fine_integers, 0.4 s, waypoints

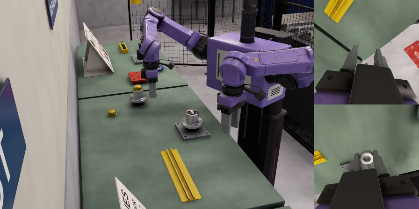R 431 -196 158, 0 -1 -100, -55 -83 1, 32. L 469 289 212, 0 0 -100, -98 -18 0, 42. Base. Camera 1215 911 766, -53 -73 -44, -80 60 -4
43129,-19635,15788,29982,-9023,-14,3187,46932,28946,21216,-24139,20092,-11,4174,0,0,0

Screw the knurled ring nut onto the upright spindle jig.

36093,-6222,15320,31235,-2583,-149,2186,46927,28935,21213,-24141,20094,-18,4174,1,0,-1
